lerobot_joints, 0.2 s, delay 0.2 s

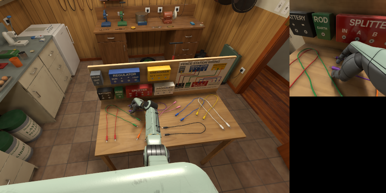R joints -84 32 51 38 -49 -9, 5 709 26, -54 2 -84, 4 100 0, 16, tips 20 31 149, 20 80 150, 8 53 90, -13 48 80. Torso joints 755. Base. Head 83 48. Camera 39 79 874, 8 66 -74, 99 -12 0
{"j1.pos": -84.0, "j2.pos": 32.2, "j3.pos": 50.8, "j4.pos": 38.5, "j5.pos": -49.3, "j6.pos": -9.2, "grip.pos": 14, "thumb_x.pos": 19.8, "thumb_y.pos": 31.4, "thumb_z.pos": 148.7, "index_x.pos": 20.5, "index_y.pos": 80.3, "index_z.pos": 150.0, "middle_x.pos": 8.0, "middle_y.pos": 52.5, "middle_z.pos": 90.0, "ring_x.pos": -13.5, "ring_y.pos": 48.3, "ring_z.pos": 79.6, "t1.pos": 755.0, "forward.pos": 0.0, "left.pos": 0.0, "turn_left.pos": 0.0, "pan.pos": 83.2, "tilt.pos": 48.0}

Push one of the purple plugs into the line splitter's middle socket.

{"j1.pos": -84.0, "j2.pos": 32.1, "j3.pos": 49.8, "j4.pos": 39.0, "j5.pos": -48.2, "j6.pos": -10.0, "grip.pos": 14, "thumb_x.pos": 19.7, "thumb_y.pos": 31.3, "thumb_z.pos": 148.7, "index_x.pos": 20.5, "index_y.pos": 80.9, "index_z.pos": 150.1, "middle_x.pos": 8.0, "middle_y.pos": 52.5, "middle_z.pos": 90.1, "ring_x.pos": -13.5, "ring_y.pos": 47.8, "ring_z.pos": 79.8, "t1.pos": 755.0, "forward.pos": 0.0, "left.pos": 0.0, "turn_left.pos": 0.0, "pan.pos": 83.2, "tilt.pos": 48.0}
